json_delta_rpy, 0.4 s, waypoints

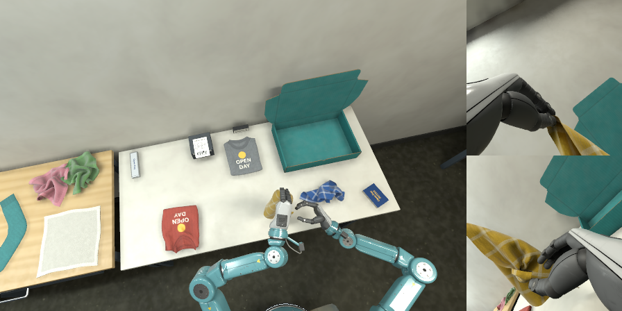R 619 -107 188, 16 98 14, 99 -16 -1, 30, tips 15 25 124, 21 69 125, 4 70 125. L 659 -25 405, 84 -28 -47, -45 15 -88, 0, tips 15 -39 126, 21 -49 125, 4 -48 126. Base. Camera 399 162 1344, 43 -3 -90, -18 -98 -5

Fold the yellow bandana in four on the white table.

{"right": {"position": {"x": 5.6, "y": 32.3, "z": 4.4}, "rotation": {"roll": -0.1, "pitch": 0.0, "yaw": 0.1}, "thumb": {"thumb_x": 0.2, "thumb_y": 0.0, "thumb_z": 0.1}, "index": {"index_x": 0.0, "index_y": -0.1, "index_z": 0.0}, "middle": {"middle_x": 0.0, "middle_y": -0.2, "middle_z": 0.5}}, "left": {"position": {"x": -0.2, "y": 0.1, "z": 0.3}, "thumb": {"thumb_x": 1.0, "thumb_y": -12.4, "thumb_z": -3.9}, "index": {"index_x": -0.9, "index_y": 6.3, "index_z": -2.4}, "middle": {"middle_x": 0.3, "middle_y": 3.2, "middle_z": -1.3}}}
